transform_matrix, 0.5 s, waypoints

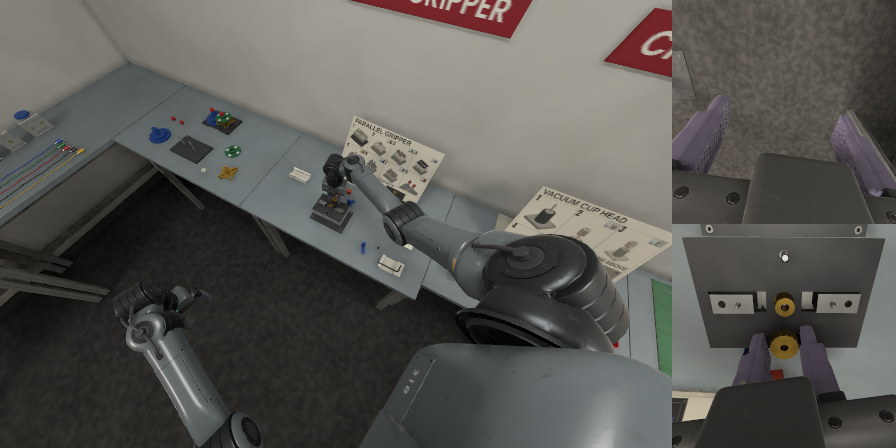R 550 -467 963, 0 -1 -100, 93 37 0, 29. L 587 173 1056, 0 0 -100, 0 -100 0, 94. Base. Camera 200 -49 1791, 29 -35 -89, -77 -64 0
right matrix: -0.366 0.930 0.000 0.550 0.930 0.366 -0.005 -0.467 -0.005 -0.002 -1.000 0.963; gripper: 0.029
left matrix: 1.000 0.000 0.000 0.587 0.000 -1.000 0.000 0.173 0.000 0.000 -1.000 1.056; gripper: 0.094
base: 0.000 0.000 0.000

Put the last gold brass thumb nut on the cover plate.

right matrix: -0.300 0.954 0.000 0.549 0.954 0.300 -0.006 -0.467 -0.005 -0.002 -1.000 0.963; gripper: 0.000
left matrix: 1.000 0.000 0.000 0.587 0.000 -1.000 0.000 0.173 0.000 0.000 -1.000 1.057
